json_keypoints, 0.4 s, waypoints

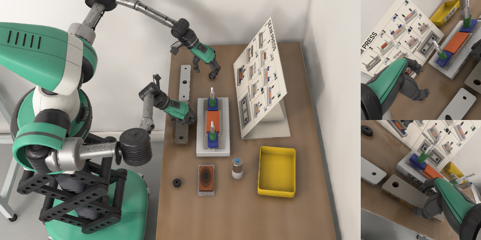R 456 135 828, 0 0 -100, 100 0 0, 43, tips 15 19 124, 24 77 125, 6 77 125, -10 40 63, -21 39 57. L 554 315 920, 0 0 -100, -93 38 0, 53, tips 15 -13 124, 23 -81 125, 6 -81 126, -10 -40 66, -21 -40 59. Base. Camera 627 -962 2227, -10 61 -78, 99 5 -9
{"right": {"points": [455.2, 135.4, 947.8, 423.9, 135.4, 827.7, 487.3, 135.5, 827.9], "thumb": [15.1, 19.0, 124.2], "index": [23.8, 77.2, 125.0], "middle": [6.2, 77.5, 124.8], "ring": [-10.0, 40.0, 63.2], "little": [-21.4, 39.5, 56.9]}, "left": {"points": [554.5, 315.4, 1040.5, 520.8, 328.6, 920.4, 588.1, 301.3, 920.5], "thumb": [15.3, -13.0, 124.0], "index": [23.5, -80.5, 125.3], "middle": [5.8, -80.8, 125.5], "ring": [-9.8, -40.0, 66.0], "little": [-21.1, -39.6, 58.9]}, "base": [0.0, 0.0, 0.000]}

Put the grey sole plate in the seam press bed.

{"right": {"points": [457.0, 134.8, 961.7, 433.4, 134.8, 841.6, 481.6, 134.8, 841.8], "thumb": [20.1, 65.9, 103.2], "index": [20.6, 49.3, 117.0], "middle": [5.1, 49.6, 114.8], "ring": [-9.9, 40.0, 59.7], "little": [-20.6, 40.1, 54.1]}, "left": {"points": [554.1, 315.4, 1040.7, 520.2, 328.7, 920.7, 587.9, 301.2, 920.8], "thumb": [15.3, -12.4, 124.3], "index": [23.5, -80.7, 125.6], "middle": [5.7, -81.0, 125.6], "ring": [-9.9, -40.0, 66.2], "little": [-21.5, -39.5, 58.3]}}
